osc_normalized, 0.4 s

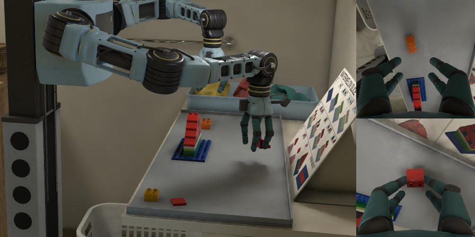R 568 -92 79, 0 0 -100, 38 -93 0, 25, tips 18 -21 130, 19 20 131, -19 30 133, -19 -31 133. L 411 250 156, 0 0 -100, 99 -17 0, 55, tips 19 35 131, 19 -36 131, -19 -35 131, -19 36 131. Base. Camera 552 -1675 559, -12 96 -26, 99 13 3

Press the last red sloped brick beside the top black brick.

[-0.254, 0.130, 0.261, 0.003, 0.001, 0.400, 0.82, 0.000, 0.000, 0.000, 0.000, 0.000, 0.000, 0.000, 0.000, 0.000, 0.000, 0.000, 0.000, 0.000, 0.000, 0.000, 0.000, 0.000, 0.000, 0.01, 0.000, 0.000, 0.000, 0.000, 0.000, 0.000, 0.000, 0.000, 0.000, 0.000, 0.000, 0.000, 0.000, 0.000, 0.000]
